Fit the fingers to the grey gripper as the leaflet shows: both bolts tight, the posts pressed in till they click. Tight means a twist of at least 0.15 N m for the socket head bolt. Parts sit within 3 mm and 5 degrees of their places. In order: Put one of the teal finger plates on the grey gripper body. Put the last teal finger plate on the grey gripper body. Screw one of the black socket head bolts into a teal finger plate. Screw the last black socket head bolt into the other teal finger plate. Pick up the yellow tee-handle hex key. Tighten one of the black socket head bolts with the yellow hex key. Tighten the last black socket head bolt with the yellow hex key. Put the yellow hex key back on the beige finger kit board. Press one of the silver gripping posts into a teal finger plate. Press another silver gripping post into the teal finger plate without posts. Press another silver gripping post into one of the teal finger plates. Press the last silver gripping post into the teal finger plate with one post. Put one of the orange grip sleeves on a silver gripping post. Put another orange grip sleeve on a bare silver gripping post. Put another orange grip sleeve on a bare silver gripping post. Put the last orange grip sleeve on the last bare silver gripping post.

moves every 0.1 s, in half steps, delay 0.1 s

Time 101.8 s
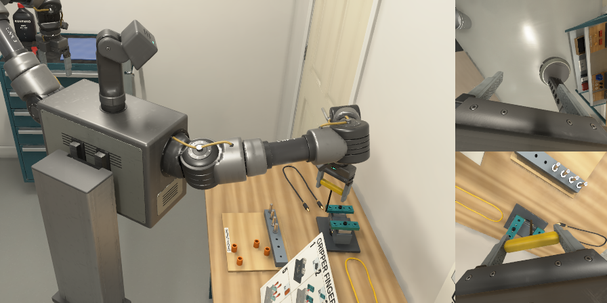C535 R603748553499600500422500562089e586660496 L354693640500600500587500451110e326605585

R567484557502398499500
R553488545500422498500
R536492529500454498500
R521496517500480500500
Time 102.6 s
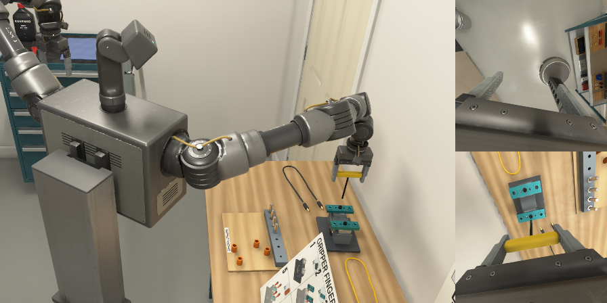C535 R618745565500600500400500498089e580658518 L354693640500600500587500451110e326605585

hold
R500514500
R500530500
R500542500
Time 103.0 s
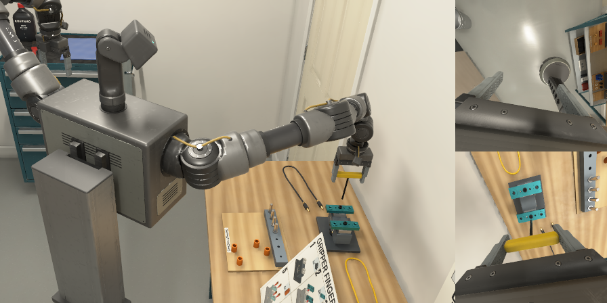C535 R618746564500600500400500499089e580659518 L354693640500600500587500451110e326605585

R500542500
R500532500
R500520500e504524499
R500510500
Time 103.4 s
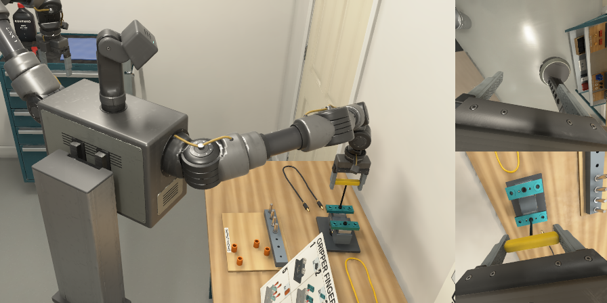C535 R618754565500600500400500499089e580663519 L354693640500600500587500451110e326605585

R498510500
hold
hold
hold
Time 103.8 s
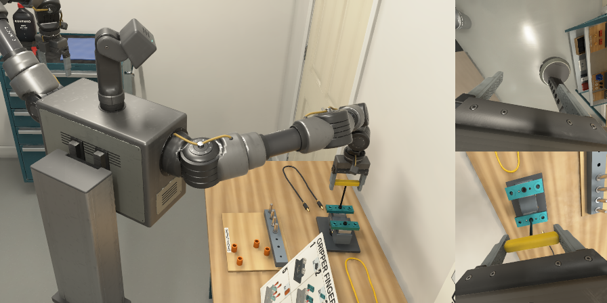C535 R618754564501600500400501499089e580666519 L354693640500600500587500451110e326605585

R500508500500530500500
R500508500500564500500
R500508500502596500500
R502508500502612500500
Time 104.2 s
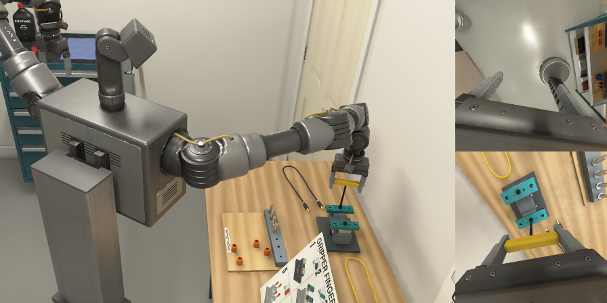C535 R618754565501600500403501526089e581666519 L354693640500600500587500451110e326605585

R502508500502622500500e499516498
R502508500501626502500e500508500
R502508500500624500500e500506502
R500508500500626500500e498504500
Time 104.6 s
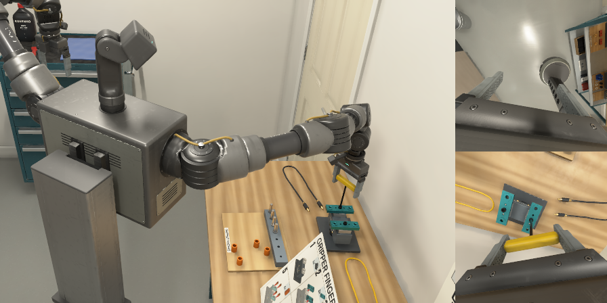C535 R618754564500600500453500588089e581669519 L354693640500600500587500451110e326605585

R500508500500624500500e500502498
R502508500502624500500e499504496
R502508500500624500500e497504503
R502508500500626500500e502504500
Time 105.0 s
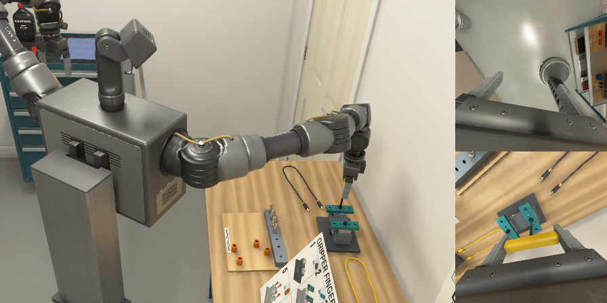C535 R618754564500600500534500594089e581669519 L354693640500600500587500451110e326605585

R502508500500626500500e502504499
R502508500500626500500e502504499
R502508500500624500500e500504502
R502508500500626500500e502502500
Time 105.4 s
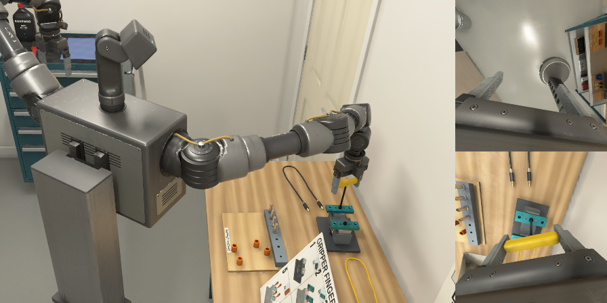C535 R618755565500600500593500536089e581669519 L354693640500600500587500451110e326605585

R502502500502626500500e501496496
R500502500500622498500
R500502500500608498500e503504495
R500502500500588500500
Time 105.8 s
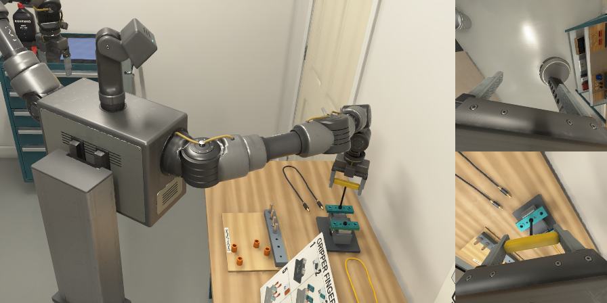C535 R618755565500600500590500456089e581670519 L354693640500600500587500451110e326605585

R502502500500556500500
hold
hold
R500502500500504500500
